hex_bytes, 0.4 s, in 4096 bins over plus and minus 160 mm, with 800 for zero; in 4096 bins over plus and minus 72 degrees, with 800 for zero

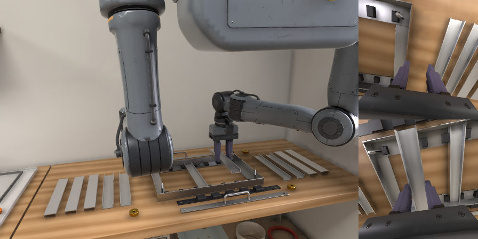R 152 385 898, -1 100 0, -97 0 -24, 33. L -139 402 831, 0 100 0, -97 0 -23, 40. Base. Camera 458, -1 26 97, 100 3 0

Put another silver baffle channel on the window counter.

7DA35580380680280EBDC8023007E680080080092E800800800
